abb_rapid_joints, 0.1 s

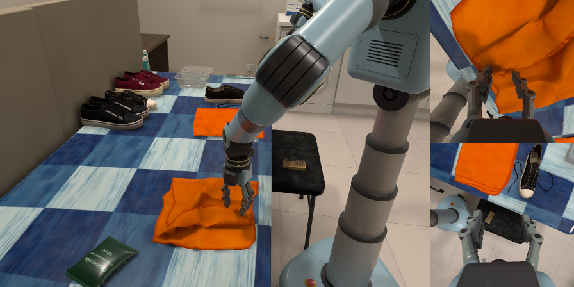R joints 47 5 74 29 -108 -61, 619 -190 1049, 18 39 -90, 94 -35 3, 75. L joints -52 68 111 49 -48 140, 148 482 779, -1 -1 -100, 91 41 -1, 42. Torso joints 533. Camera -406 967 1391, 70 -52 -49, -59 -81 1
T_ROB_R: MoveAbsJ [47.0,5.0,74.3,28.9,-108.5,-61.2], vmax, fine, tool0;
T_ROB_R: g_MoveTo 74.7;
T_ROB_L: MoveAbsJ [-52.2,68.3,110.7,49.5,-48.4,140.0], vmax, fine, tool0;
T_ROB_L: g_MoveTo 42.4;
Set_torso [532.6];

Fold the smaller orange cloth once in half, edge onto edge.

T_ROB_R: MoveAbsJ [47.0,5.0,74.4,28.9,-108.5,-61.1], vmax, fine, tool0;
T_ROB_L: MoveAbsJ [-49.0,62.7,108.4,48.1,-50.8,135.2], vmax, fine, tool0;
